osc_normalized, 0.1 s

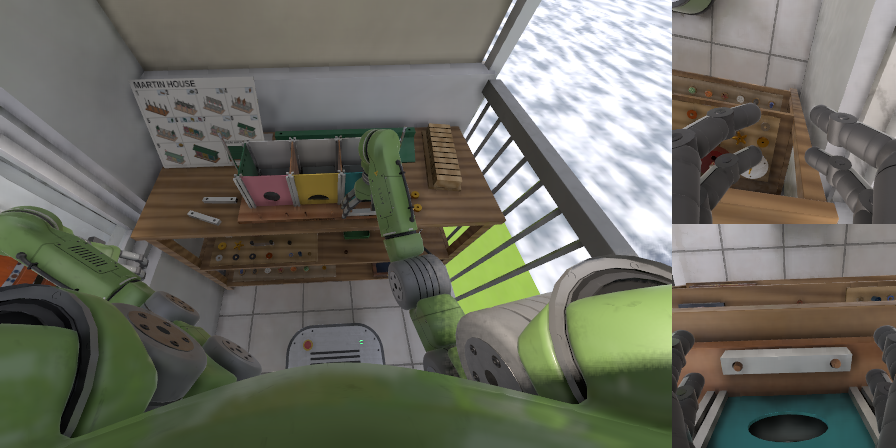R 502 -123 63, -2 0 -100, 1 100 0, 126, tips 19 -74 147, 18 74 146, -18 74 146, -18 -74 147. L 325 564 60, 0 0 -100, -16 99 0, 35, tips 19 26 146, 18 -25 146, -18 -25 147, -18 25 147. Base. Camera 99 -2 676, 50 -3 -86, -5 -100 0

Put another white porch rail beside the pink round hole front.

[-0.016, -0.035, 0.021, 0.000, 0.000, 0.000, -1.00, 0.000, 0.000, 0.000, 0.000, 0.000, 0.000, 0.000, 0.000, 0.000, 0.000, 0.000, 0.000, 0.114, -0.073, -0.008, 0.000, -0.004, -0.081, -0.06, 0.000, 0.033, 0.000, 0.000, -0.036, 0.000, 0.000, -0.036, 0.000, 0.000, 0.036, 0.000, 0.000, 0.000, 0.000]
